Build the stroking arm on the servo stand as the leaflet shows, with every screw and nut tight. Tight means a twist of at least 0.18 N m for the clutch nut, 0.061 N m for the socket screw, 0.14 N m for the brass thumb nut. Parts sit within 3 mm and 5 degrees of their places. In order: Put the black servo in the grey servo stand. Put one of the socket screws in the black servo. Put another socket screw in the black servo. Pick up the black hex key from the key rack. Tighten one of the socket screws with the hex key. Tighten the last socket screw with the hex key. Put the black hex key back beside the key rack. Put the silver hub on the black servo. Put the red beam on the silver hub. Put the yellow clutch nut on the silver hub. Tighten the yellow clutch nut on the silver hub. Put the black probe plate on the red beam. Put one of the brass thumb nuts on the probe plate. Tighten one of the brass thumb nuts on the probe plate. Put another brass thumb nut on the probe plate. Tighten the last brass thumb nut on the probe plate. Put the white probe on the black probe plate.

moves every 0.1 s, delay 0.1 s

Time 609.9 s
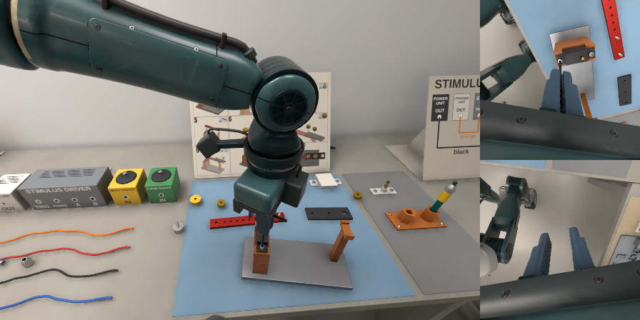C537 R597561276500600500592500538026e632539219 L510579305499600500552500585004e440502295 E494537

hold
hold
L500502500500523500500
L500502500500545500500e495514508
L500502500499555500500
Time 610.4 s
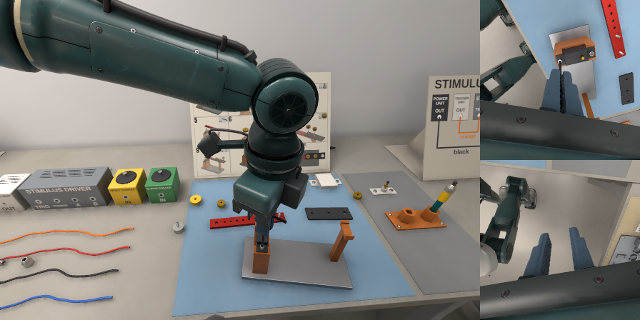C537 R597561276500600500592500538026e632539219 L510579305499600500569500572004e439505296 E494537

L500502500499555500500
L500502500500556500500e495516508
L500502500500556499500
L500502500499556500500
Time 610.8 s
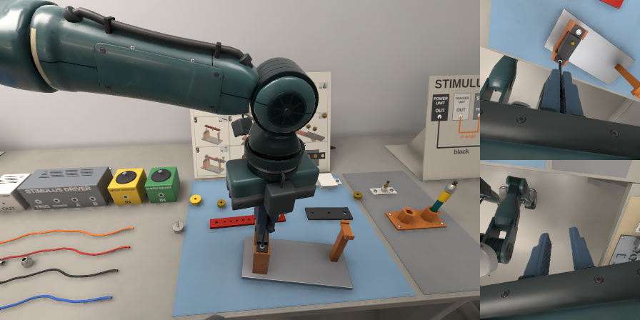C537 R597561276500600500593500538026e632539219 L510579305499600500600501500004e437512300 E494537

L500502501499556500500e497514506
L500502500500556500500
L500502500500556499500
L500502500500556500500
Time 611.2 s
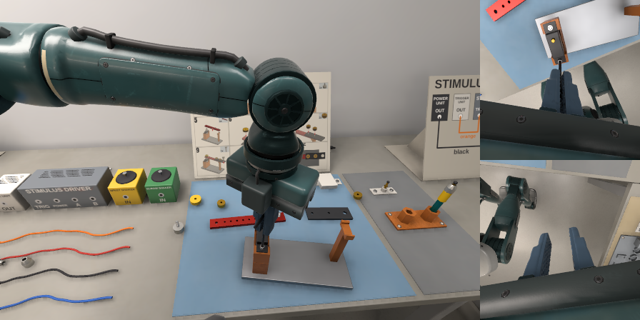C537 R597561276500600500592500538026e632539219 L510579306499600500576501435004e436516302 E494537

L500501501500556500500e499512504
L500501500500556500500
L500501500500556500500
L501501500500556500500e500510503
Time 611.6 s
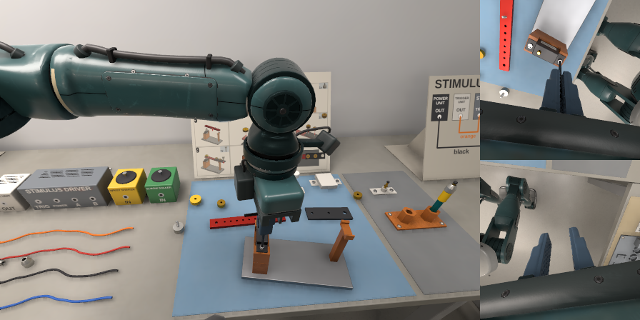C537 R597561276500600500593500538026e632539219 L510579306499600500495500400004e436523304 E494537

L501501500500556500500
L501501500500556500500
L501501500499555499500
L501501500499555499500e499509502
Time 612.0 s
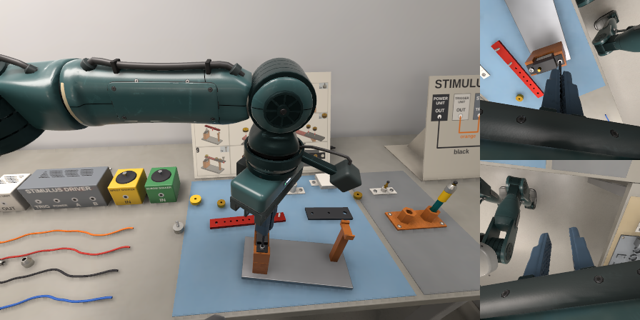C537 R597561276500600500593500538026e632539219 L510579306499600500424499435004e436528305 E494537

L501501500500556499500
L501501500500556499500
L501501500500555500500
L501501500500555500500e499506501
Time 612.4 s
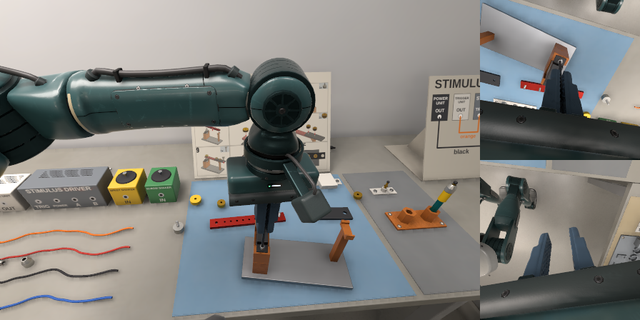C537 R597561276500600500592500538026e632539219 L510579306499600500401499511004e437532306 E494537

L500501500500556499500
L500501500500556499500
L500501500500552499500
L501501500500533500500
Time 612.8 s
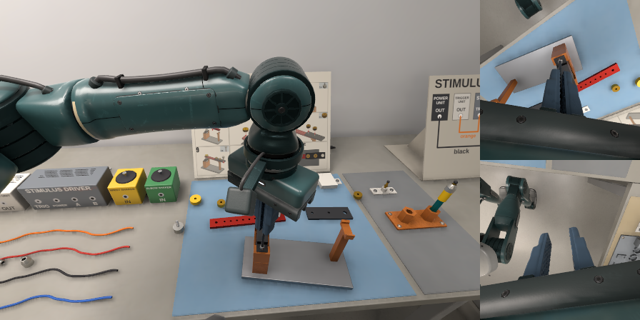C537 R597561276500600500593500538026e632539219 L510579306499600500432500573004e437533306 E494537

hold
hold
L500501500
hold
L500498500500497499500
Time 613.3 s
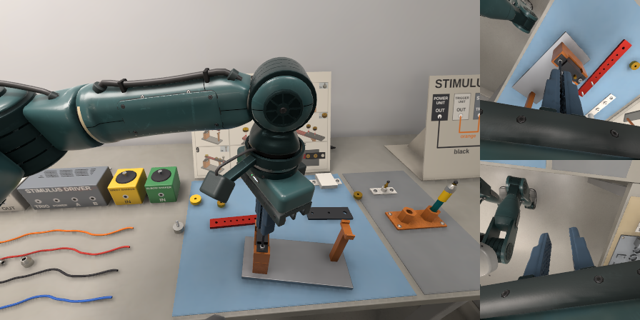C537 R597561276500600500592500538026e632539219 L510579306499600500456500590004e437535306 E494537

L500495500500491499500
L500494500500474500500e499492499
L501496500500456500500e499487498
L500499500500447500500
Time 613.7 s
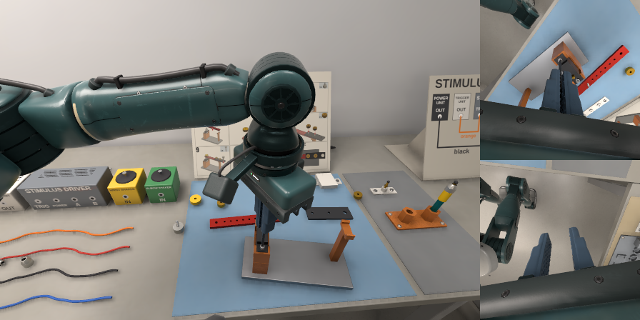C537 R597561276500600500592500538026e632539219 L510577306499600500434500575004e437532306 E494537

L499499501500446500500
L500499500499446500500
L500499500499445500500e500490498
L500499500500445501500
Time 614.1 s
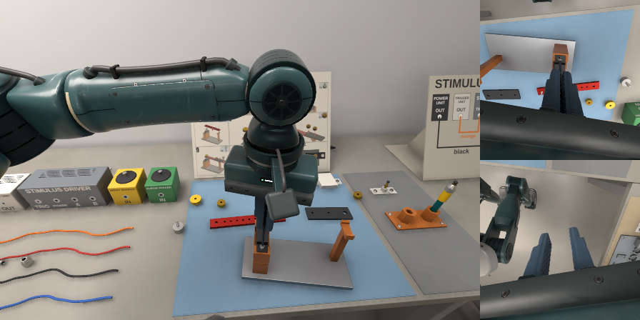C537 R597561276500600500593500538026e632539219 L510577306500600500401500516004e436530305 E494537

L500498500500445500500
L500499500500445500500e499489497
L499500500500446500500
L500499500500445500500
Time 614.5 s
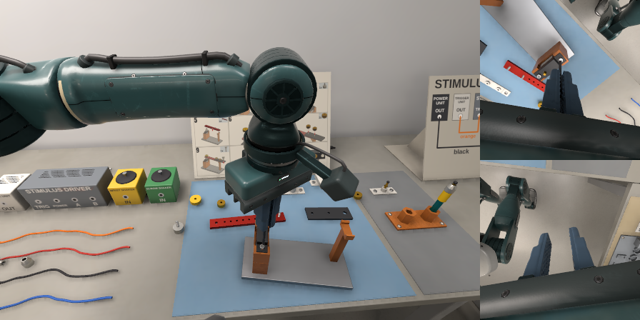C537 R597561276500600500592500538026e632539219 L510577306499600500427500432004e436524304 E494537

L500500500499445500500e500489497
L500500500499445500500
L500500500500445500500
L500499499500446500500e501487495
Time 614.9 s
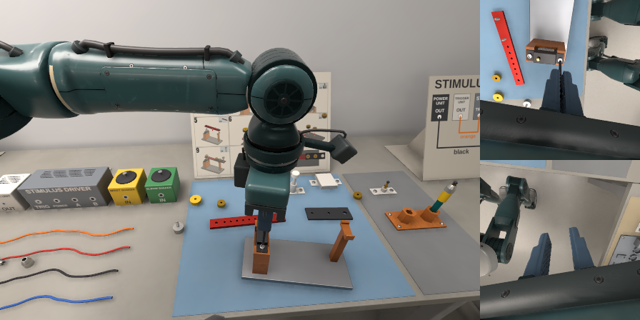C537 R597561276500600500592500538026e632539219 L510577306499600500499500400004e436520303 E494537

L500500499500445500500
L500500500500445500500
L500500500499445500500e502486495
L500500500499445500500
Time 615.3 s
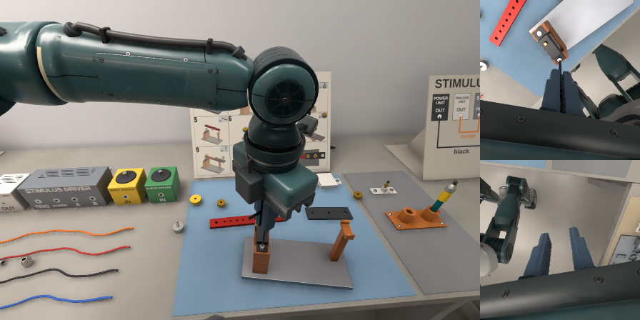C537 R597561276500600500593500538026e632539219 L510576306499600500571500430004e436514301 E494537

L500500500500446500500
L500501500500446500500e503484492
L500501500500445500500
L500500500500445500500
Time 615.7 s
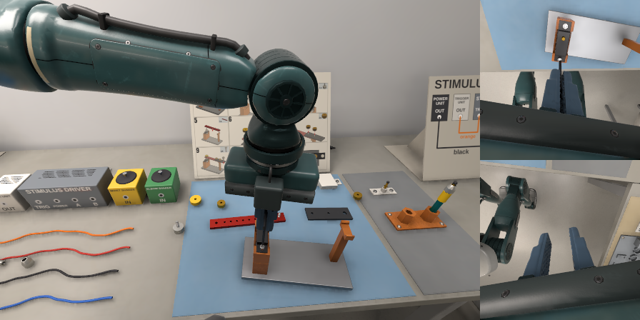C537 R597561276500600500592500538026e632539219 L510577305500600500600500502004e438508297 E494537

L500500500500445500500e505484491
L500500500500445500500
L500500500500449500500
L500501500500468500500
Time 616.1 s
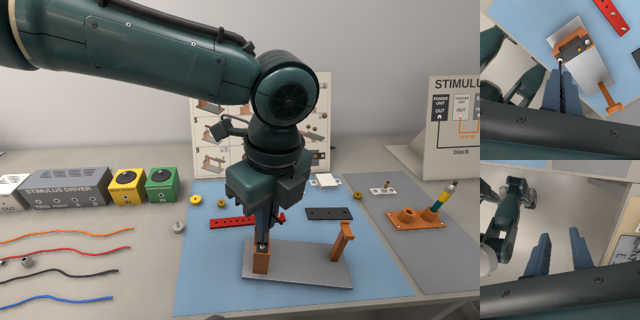C537 R597561276500600500593500538026e632539219 L510577305500600500568500574004e440501294 E494537

L500502500500488500500
hold
L500501500500500500500
hold
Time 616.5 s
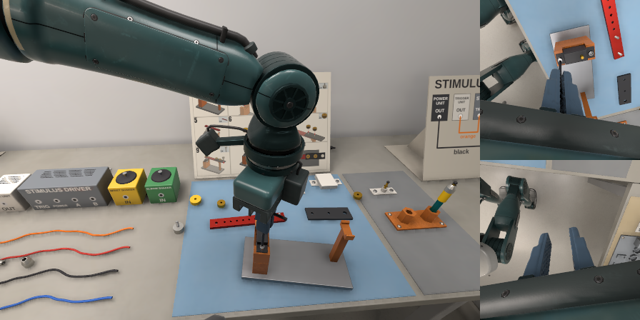C537 R597561276500600500592500538026e632539219 L510577305500600500552500585004e440501293 E494537

hold
L500501500
L500502500
L500504500
L500505500
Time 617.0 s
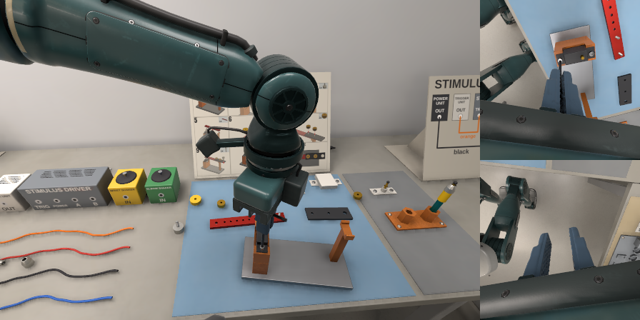C537 R597561276500600500592500538026e632539219 L510578305500600500552500585004e440501294 E494537

L500504500e502498499
hold
hold
hold
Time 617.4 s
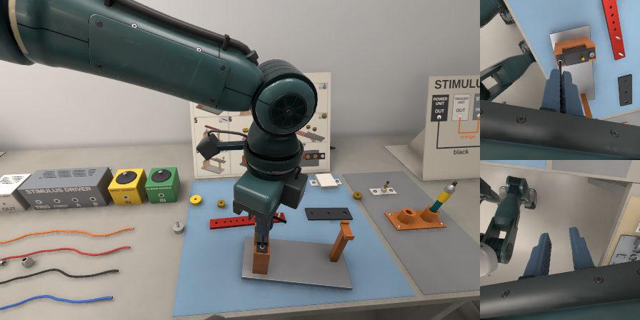C537 R597561276500600500592500538026e632539219 L510579306500600500552500585004e441501293 E494537

L500502500500521500500
L500502500500542500500
L500502500500552500500e494517510
L500502500499553500500
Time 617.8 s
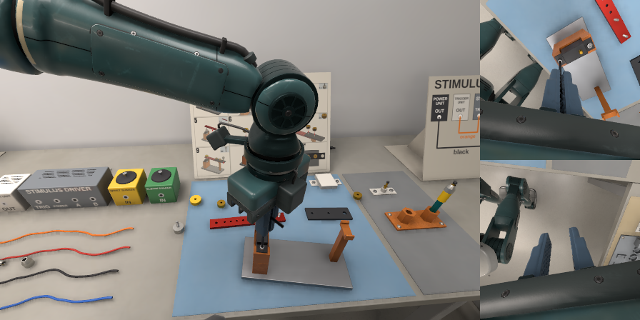C537 R597561276500600500592500538026e632539219 L510579305499600500586501551004e439505296 E494537

L500502500499553500500
L500502500499553500500e495515508
L500502500500553499500
L500502500500553499500
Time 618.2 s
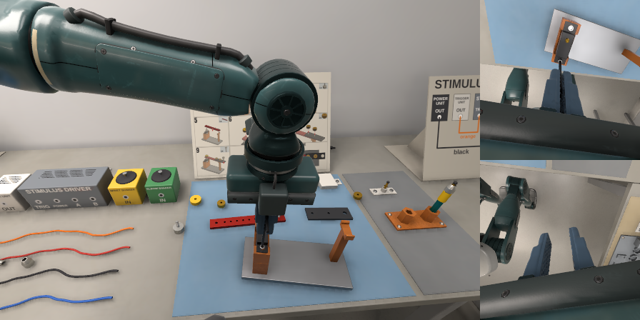C537 R597561276500600500592500538026e632539219 L510579305499600500599501486004e438510299 E494537

L500502501500553500500e497515506
L500501501500553500500
L500501500500553500500
L500501500500553500500e498513505
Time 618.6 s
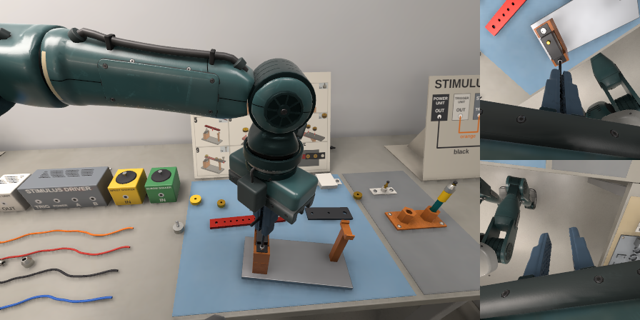C537 R597561276500600500593500538026e632539219 L510579306499600500562500421004e436516301 E494537

L500501500500553500500
L500501500500553500500e499512504
L500501500500553500500
L500501500499553500500e499510503
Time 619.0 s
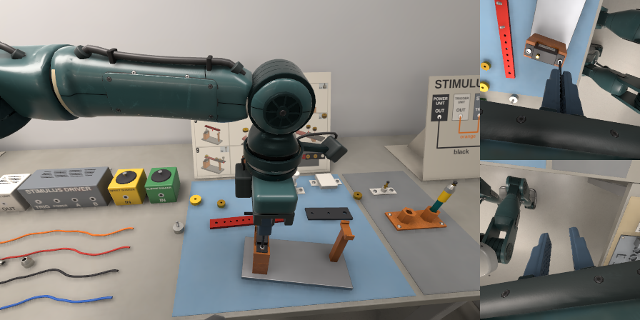C537 R597561276500600500592500538026e632539219 L510579306499600500480500402004e436522304 E494537

L500501501499553500500
L501501500500553500500
L501501500500553499500e500509502
L500501500500553499500
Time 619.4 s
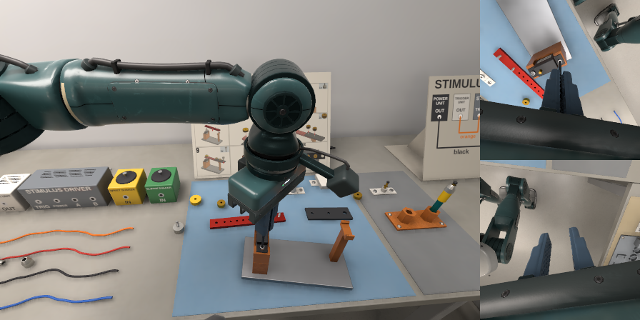C537 R597561276500600500592500538026e632539219 L510579306499600500423499436004e436526305 E494537

L500501500500553499500
L501501500500549500500
L501501500500531500500
hold
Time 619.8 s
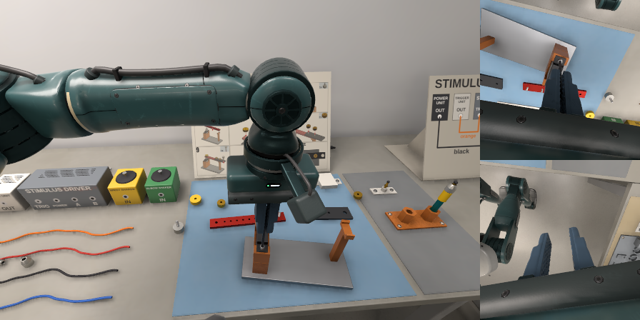C537 R597561276500600500593500538026e632539219 L510579306499600500400499505004e436530305 E494537

hold
hold
L500498500500498500500
L500495500500492500500
L500494500500475500500e499490498
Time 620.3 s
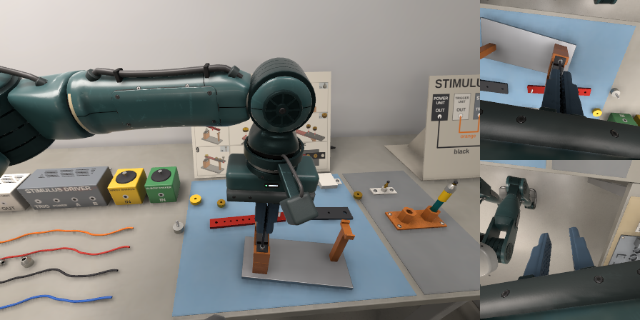C537 R597561276500600500592500538026e632539219 L510579306499600500400499505004e436529305 E494537

L500496500500458500500e499487497
L500499500500450500500e499488497
L500499500500449500500
L500498500500448500500
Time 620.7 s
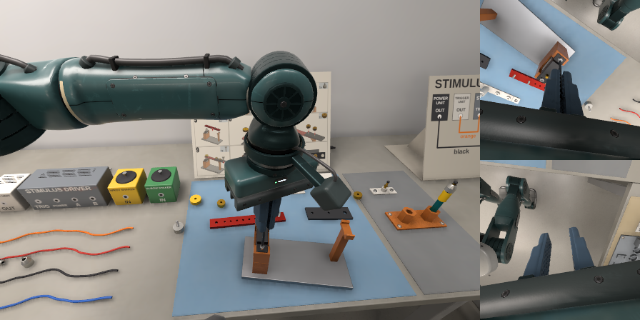C537 R597561276500600500593500538026e632539219 L510577306499600500415499447004e436525304 E494537

L500499500500448500500
L500499500500448500500e499487496
L500499500499449500500
L500499500500449500500
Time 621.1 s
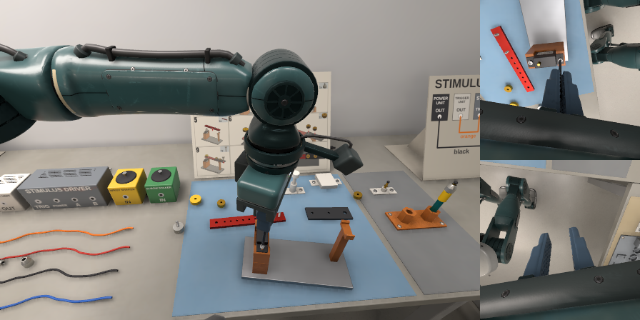C537 R597561276500600500592500538026e632539219 L510577306499600500475500403004e436520303 E494537

L499500500500448500500e500488496
L500499499500448500500
L500499499500448500500
L500500500500448500500e502486494
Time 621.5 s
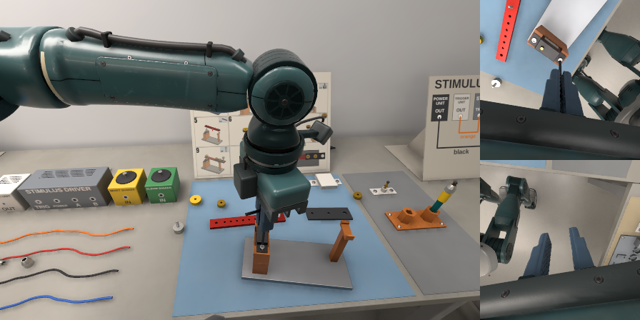C537 R597561276500600500592500538026e632539219 L510577306499600500540500408004e436517302 E494537

L500501500499448500500
L500500500500448500500
L500500500500449500500e503485493
L500500500500449500500
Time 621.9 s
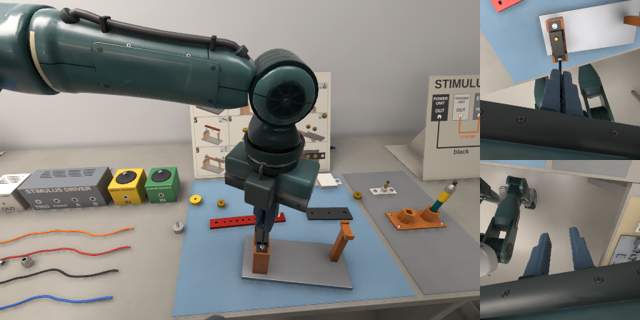C537 R597561276500600500593500538026e632539219 L510577306499600500593501462004e437511299 E494537

L500500500500448500500
L500501500500448500500e505485491
L500501500500448500500
L500500500500449500500
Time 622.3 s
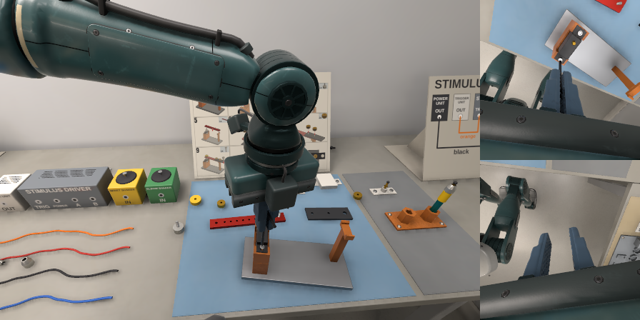C537 R597561276500600500592500538026e632539219 L510577305499600500589501545004e439503295 E494537

L500500500500452500500e507484490
L500501500500469500500
L500502500
hold
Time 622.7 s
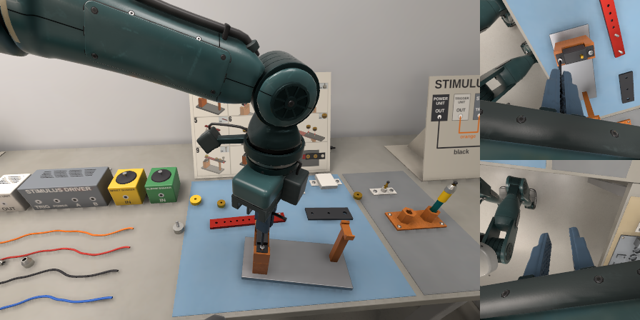C537 R596561276500600500592500538026e632539219 L510577305499600499552501585004e441499292 E494537

L500500500500500500500
L500500500
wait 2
L500501500
L500502500
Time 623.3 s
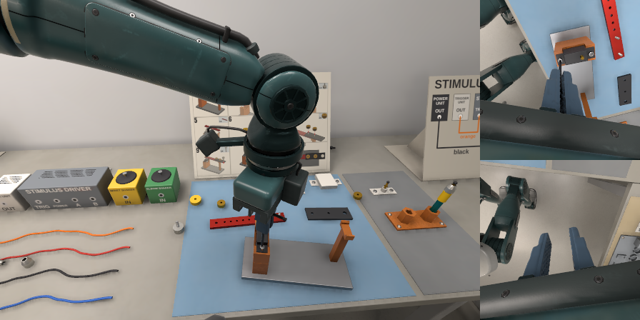C537 R597561276500600500592500538026e632539219 L510578305499600499552501585004e441499292 E494537

L500504500
L500506500
hold
hold
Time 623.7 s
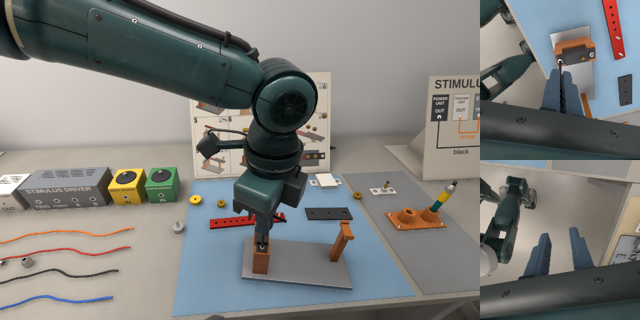C537 R597561276500600500592500538026e632539219 L510579306500600500552501585004e441500293 E494537

L500502500500521500500
L500502500500543500500
L500502500500552500500e494516510
L500502500500553500500
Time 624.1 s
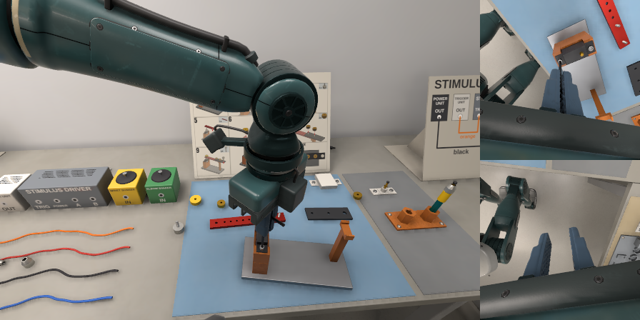C537 R597561276500600500592500538026e632539219 L510579305499600500581501559004e439504295 E494537

L500502500500553500500
L500502501500553500500e495516508
L500502501499553500500
L500502501500553500500
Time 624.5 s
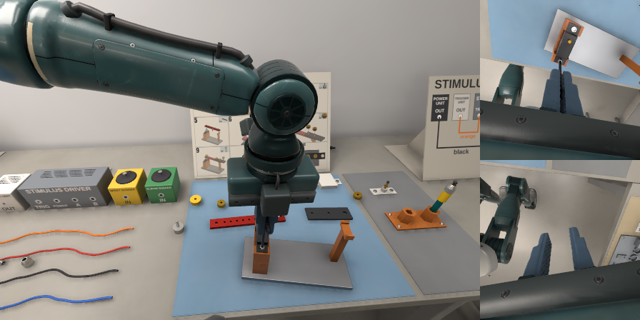C537 R597561276500600500592500538026e632539219 L510579305499600500599501486004e438510299 E494537

L500502501500553499500e496515507
L500502501500553499500
L500502501500553500500
L500502500500553500500e499513505
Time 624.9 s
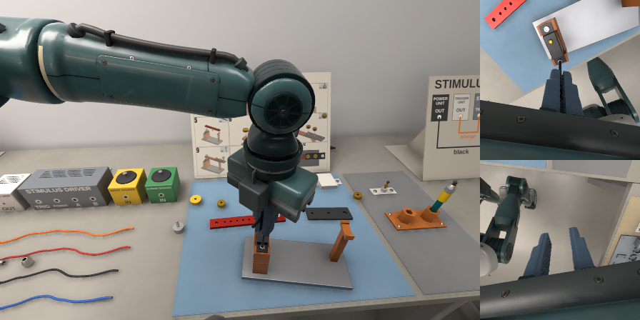C537 R597561276500600500592500538026e632539219 L510579306499600500569500428004e436515301 E494537

L500501500500553500500
L500501500500553500500
L500501500500553500500e499512504
L500501500500553500500
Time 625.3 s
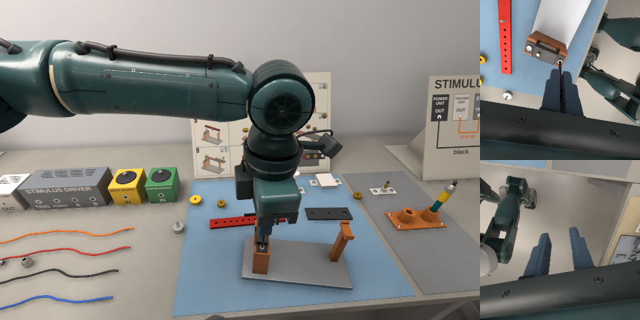C537 R597561276500600500592500538026e632539219 L510579306499600500490500401004e436522303 E494537

L501501500500553500500
L501501501500553500500e500511503
L501501500500553499500
L500501500500553499500e499509502
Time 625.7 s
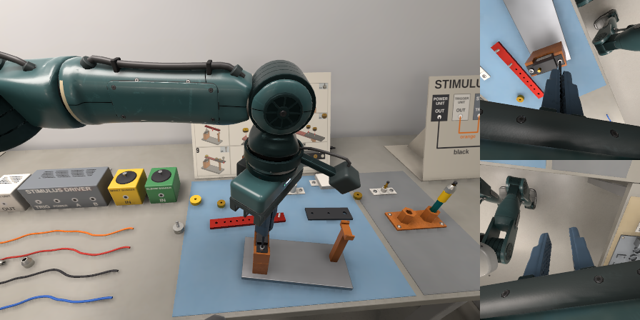C537 R597561276500600500593500538026e632539219 L510579306499600500423499436004e436526305 E494537

L501501500500553500500
L501501500500549500500
L500501500500531500500
L500501500500512499500
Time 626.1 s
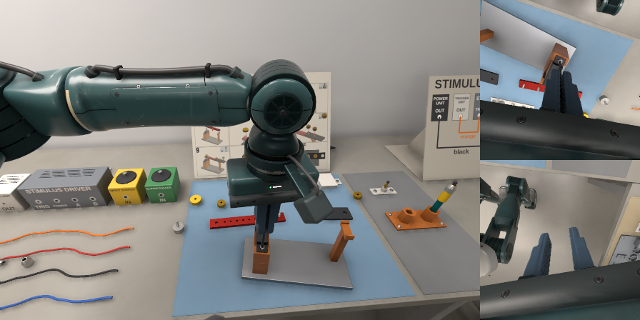C537 R597561276500600500593500538026e632539219 L510579306499600500400499496004e436529305 E494537

hold
hold
L501498500499498500500
L501495500499492500500
